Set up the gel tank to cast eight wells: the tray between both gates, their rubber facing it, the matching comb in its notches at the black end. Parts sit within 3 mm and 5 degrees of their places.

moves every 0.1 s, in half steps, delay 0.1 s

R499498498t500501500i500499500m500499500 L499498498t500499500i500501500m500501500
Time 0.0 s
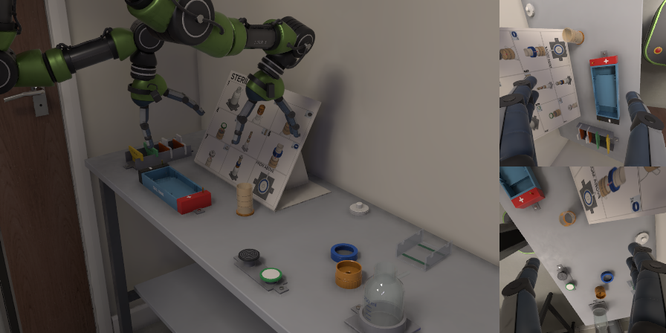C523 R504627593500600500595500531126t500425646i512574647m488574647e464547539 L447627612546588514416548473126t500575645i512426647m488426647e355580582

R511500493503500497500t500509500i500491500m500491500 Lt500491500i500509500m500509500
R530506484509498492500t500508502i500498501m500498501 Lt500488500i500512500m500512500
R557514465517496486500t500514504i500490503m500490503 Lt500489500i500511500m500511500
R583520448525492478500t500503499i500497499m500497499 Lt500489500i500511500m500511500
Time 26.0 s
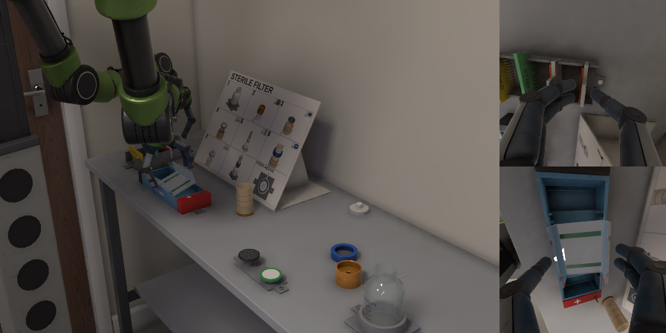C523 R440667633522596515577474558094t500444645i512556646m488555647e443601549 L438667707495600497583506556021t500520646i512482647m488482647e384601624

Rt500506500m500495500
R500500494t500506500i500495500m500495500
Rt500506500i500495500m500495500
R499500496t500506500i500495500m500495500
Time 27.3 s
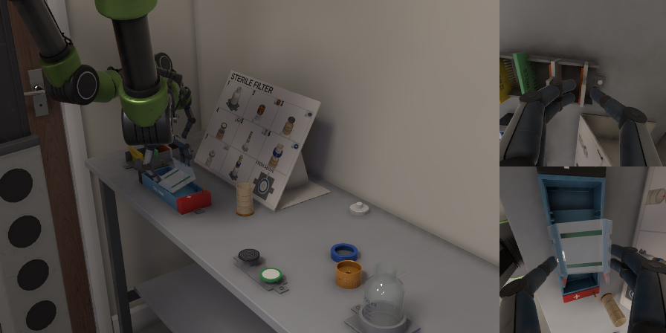C523 R440664632522596515577474558073t500455645i512546647m488546647e443601548 L438667707495600497583506556021t500520646i512482647m488482647e384601624

hold
hold
hold
R501498498499500504500
R500498500496502507500
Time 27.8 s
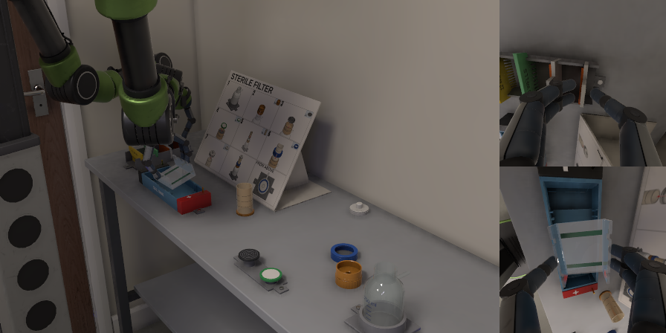C523 R440662632522597514577474558073t500455645i512546647m488546647e443601548 L438667707495600497583506556021t500520646i512482647m488482647e384601624

R502498501492502512500
R502500501491504516500
R501500502490504520500
R503500503487504521500
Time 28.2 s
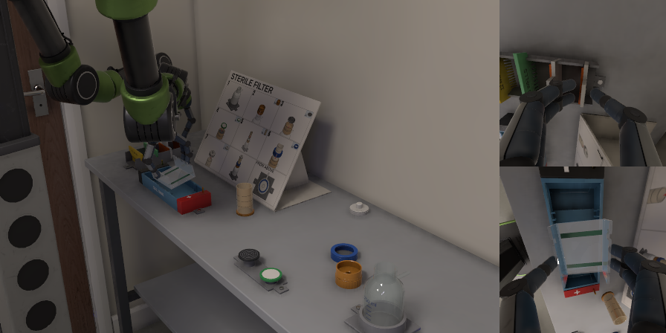C523 R440662633516598511579481558073t500455645i512546647m488546647e444600550 L438667707495600497583506556021t500520646i512482647m488482647e384601624

R503500503487504521500
R504500501488504519500
R502498501491504516500
R502498501492504512500
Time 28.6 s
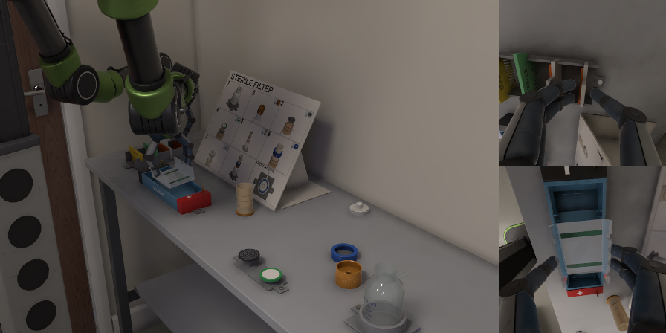C523 R440663633504600503582495557073t500455645i512546647m488546647e447598555 L438667707495600497583506556021t500520646i512482647m488482647e384601624

hold
R501500498
R499500496499500502500
R499500498
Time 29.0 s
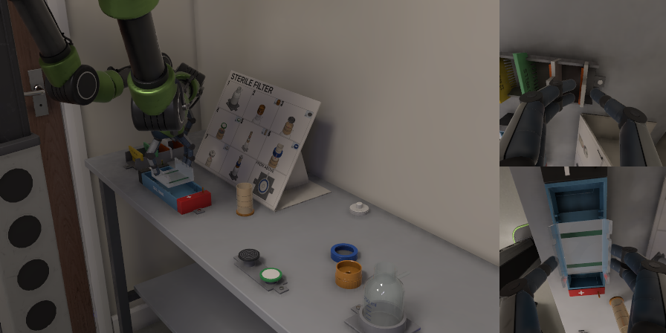C523 R441663634501600501583499556073t500455645i512546647m488546647e448597557 L438667707495600497583506556021t500520646i512482647m488482647e384601624

hold
R501500498
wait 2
R501500496509500498500
R502500494518500497500
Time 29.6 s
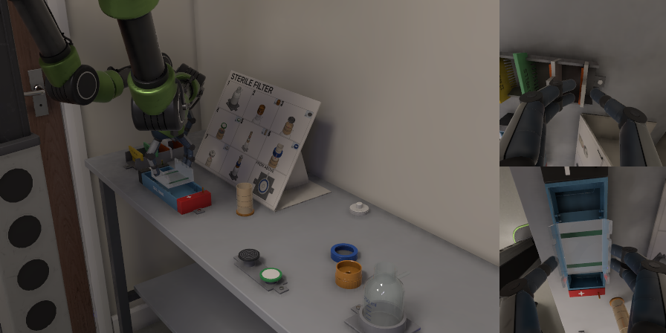C523 R441663634501600501583499556073t500455645i512546647m488546647e448597557 L438667707495600497583506556021t500520646i512482647m488482647e384601624

R502504492521500498500
R500506492520500498500
R499508489
R496506486506500500500
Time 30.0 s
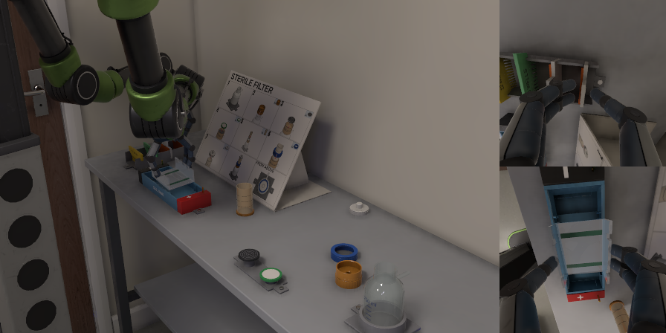C523 R441664633502599511583492556073t500455645i512546647m488546647e447600550 L438667707495600497583506556021t500520646i512482647m488482647e384601624

R498508485501500502500
R502508488496500505500
R504512493494500507500
R505514497490500505500
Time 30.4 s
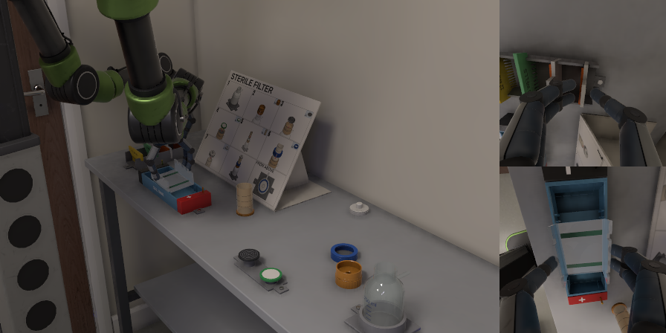C523 R441665632501599512583493556073t500456645i512546647m488546647e447600549 L438667707495600497583506556021t500520646i512482647m488482647e384601624

R501518502489500503500
R499522504485500500500
R499522504487500496500
R499520504489500495500
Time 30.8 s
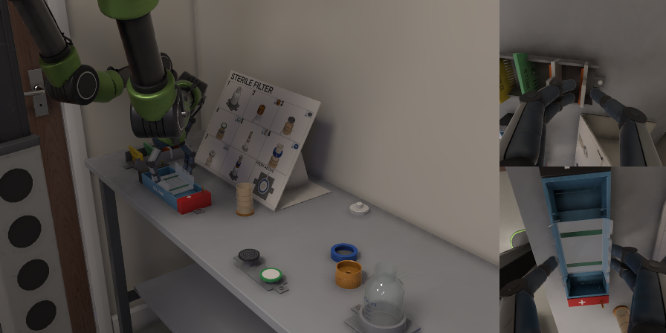C523 R441668632499600506583497556073t500456645i512546647m488546647e448599553 L438667707495600497583506556021t500520646i512482647m488482647e384601624

R499512502493500496500
hold
hold
hold
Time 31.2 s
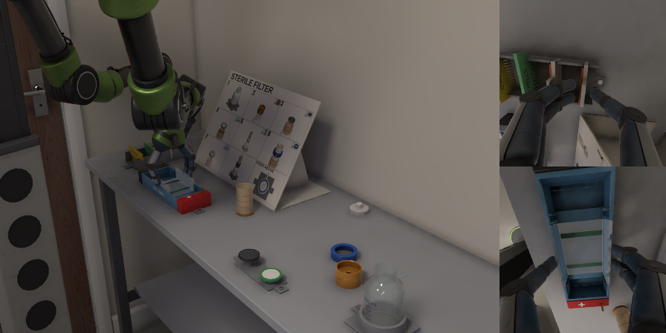C523 R441670633501600501583498556073t500456645i512546647m488546647e448596558 L438667707495600497583506556021t500520646i512482647m488482647e384601624

hold
Rt500509500i500493500m500492500 L501500498500502500500t500495500i500504500m500504500
R501500498t500503500i500497500m500497500 Li500505500m500505500
Rt500499500i500501500m500501500 Lt500494500i500505500m500505500
Rt500498500i500502500m500502500 Lt500494500i500505500m500505500
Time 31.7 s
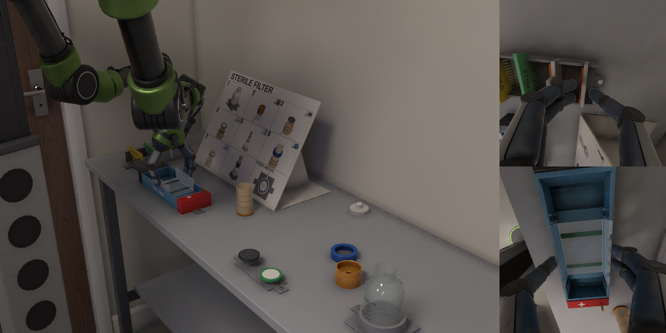C523 R441670633501600501583498556074t500455645i512546647m488546647e448596558 L438667707495600497583506555014t500516646i512485647m488485647e385601624

Rt500497500i500504500m500504500 Lt500494500i500505500m500505500
R499496498t500496500i500505500m500505500 Lt500494500i500505500m500505500
R499480498t500492500i500506500m500506500 Lt500494500i500506500m500506500
R500460494502500501500t500494500i500504500m500504500 L501496496t500499500i500501500m500503500
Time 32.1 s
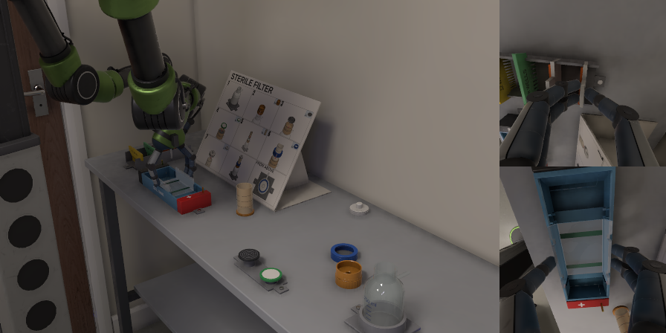C523 R441670633501600501583498556082t500451645i512550647m488550647e448597558 L438667707495600497583506555004t500510646i512489647m488489647e385601624

R501442482512500502500i500502500 L499482498t500495497i500504498m500504498
R505432462523502501500 L499464498t500490494i500508496m500507496
R510440426527504500500 L500440500t500486493i500511495m500510495
R516456392529508500500 L502422494501502498500
